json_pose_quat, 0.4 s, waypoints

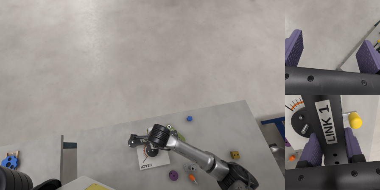R 263 -16 176, -4 7 -100, 86 51 0, 40. L 282 450 787, 76 -19 -62, -40 -89 -21, 94. Base. Head 20 69. Camera 212 19 898, 34 12 -93, 34 -94 0
{"right": {"position": [0.263, -0.016, 0.176], "rotation": [0.036, -0.495, -0.868, -0.022], "gripper": 0.040}, "left": {"position": [0.282, 0.450, 0.787], "rotation": [0.005, -0.871, 0.230, -0.434], "gripper": 0.094}, "base": [0.000, 0.000, 0.000], "head": [0.352, 1.200]}

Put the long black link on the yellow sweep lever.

{"right": {"position": [0.205, -0.003, 0.174], "rotation": [0.038, -0.493, -0.869, -0.021], "gripper": 0.030}}
